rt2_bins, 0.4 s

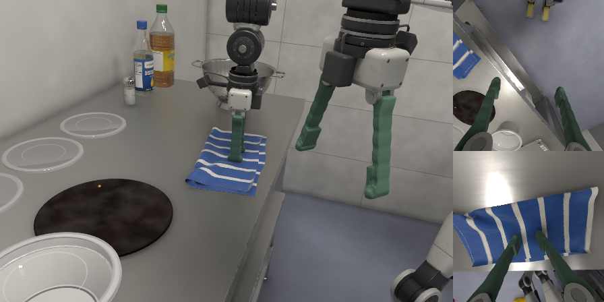R 523 -397 17, 0 0 -100, -60 -80 0, 36. L 585 -27 184, 0 0 -100, 0 100 0, 124. Camera 949 301 421, -44 -78 -45, -88 46 7

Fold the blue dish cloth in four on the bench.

0 128 128 127 128 129 128 201 128 128 128 128 128 128 0
